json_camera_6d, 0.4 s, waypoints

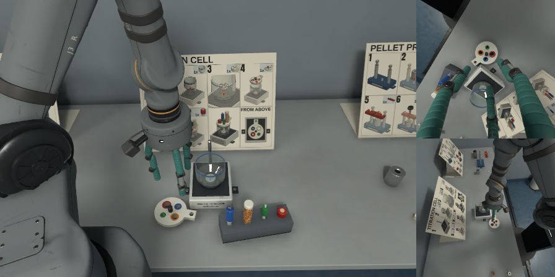R -79 93 729, 3 72 69, -99 -5 10, 76. Base. Camera 702, -3 -73 -69
{"arm": {"position": [-0.079, 0.093, 0.729], "rotation": [-0.108, 0.687, -0.719, -0.994, -0.052, 0.099], "gripper": 0.076}, "base": [0.000, 0.000, 0.000]}

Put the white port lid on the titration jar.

{"arm": {"position": [-0.100, 0.172, 0.781], "rotation": [0.080, 0.683, -0.726, -0.996, 0.075, -0.038], "gripper": 0.101}, "base": [0.000, 0.000, 0.000]}
